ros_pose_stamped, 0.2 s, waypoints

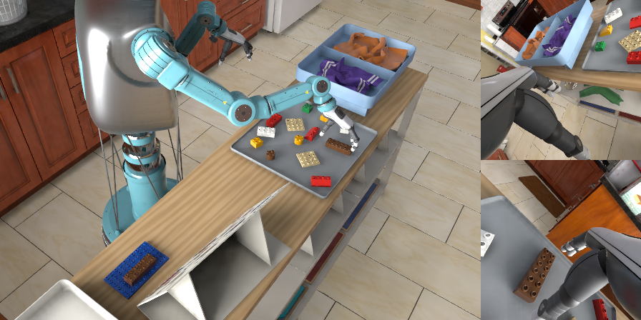R 643 -357 837, -1 -2 -100, 61 -79 1, 96, tips 15 -15 122, 21 106 124, 4 109 124. L 405 65 951, 0 0 -100, -100 0 0, 96, tips 15 12 123, 21 -106 124, 4 -106 125. Base. Camera -106 -1355 1915, 26 66 -71, 94 -33 3
right_pose: {position: {x: 0.6434, y: -0.3566, z: 0.8367}, orientation: {x: 0.947, y: 0.322, z: -0.008, w: 0.006}}
right_gripper: {position: 0.0960}
right_thumb: {thumb_x: 0.0149, thumb_y: -0.0148, thumb_z: 0.1219}
right_index: {index_x: 0.0211, index_y: 0.1059, index_z: 0.1241}
right_middle: {middle_x: 0.0045, middle_y: 0.1086, middle_z: 0.1238}
left_pose: {position: {x: 0.4046, y: 0.0647, z: 0.9506}, orientation: {x: -0.707, y: 0.707, z: 0.000, w: 0.001}}
left_gripper: {position: 0.0960}
left_thumb: {thumb_x: 0.0152, thumb_y: 0.0120, thumb_z: 0.1231}
left_index: {index_x: 0.0212, index_y: -0.1057, index_z: 0.1242}
left_middle: {middle_x: 0.0041, middle_y: -0.1062, middle_z: 0.1253}
base: {forward: 0.0000, left: 0.0000, turn_left: 0.000}

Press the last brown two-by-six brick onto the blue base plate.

right_pose: {position: {x: 0.6611, y: -0.3515, z: 0.8347}, orientation: {x: 0.943, y: 0.334, z: -0.003, w: 0.004}}
right_thumb: {thumb_x: 0.0149, thumb_y: -0.0148, thumb_z: 0.1220}
right_index: {index_x: 0.0211, index_y: 0.1075, index_z: 0.1226}
left_pose: {position: {x: 0.4050, y: 0.0645, z: 0.9513}, orientation: {x: -0.707, y: 0.707, z: 0.000, w: 0.000}}
base: {forward: 0.0001, left: 0.0002, turn_left: 0.000}
